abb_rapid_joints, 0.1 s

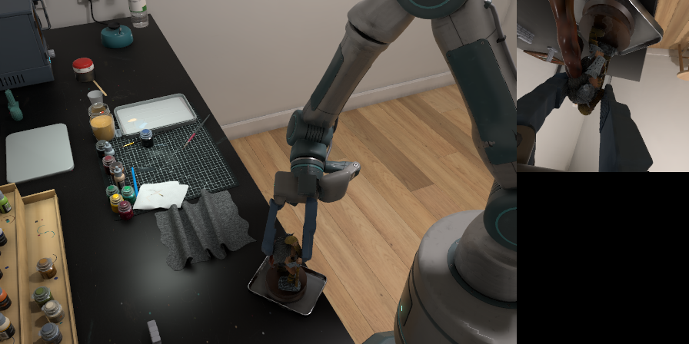R joints 9 29 130 59 75 -162, 370 157 110, -25 87 -42, -96 -29 -3, 51. Torso joints 38. Camera 244 672 760, 28 -70 -66, -93 -38 0
MoveAbsJ [8.6,29.1,129.8,58.9,75.2,-162.2], vmax, fine, tool0;
g_MoveTo 50.7;
Set_torso [38.5];

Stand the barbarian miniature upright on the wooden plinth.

MoveAbsJ [8.6,29.3,129.7,58.9,75.1,-162.3], vmax, fine, tool0;
g_MoveTo 41.0;
